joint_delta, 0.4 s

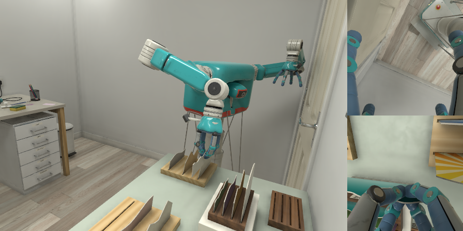R joints 58 111 -72 111 -91 70 136, 343 -589 140, 6 -22 -97, 47 87 -17, 1, tips 0 -7 122, 7 0 123, 0 7 122, -7 0 123. L joints 80 70 -34 129 -60 112 -5, 299 249 320, 0 0 -100, 0 -100 0, 126, tips 0 73 123, 73 0 123, 0 -73 123, -73 0 123. Torso joints 442. Base. Camera 704 -1128 451, -66 70 -28, 71 70 5

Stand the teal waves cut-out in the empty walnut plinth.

R628389485563478627669499t500515490i477499483m500478485r523499484 L500500500500501500500500 B500500500
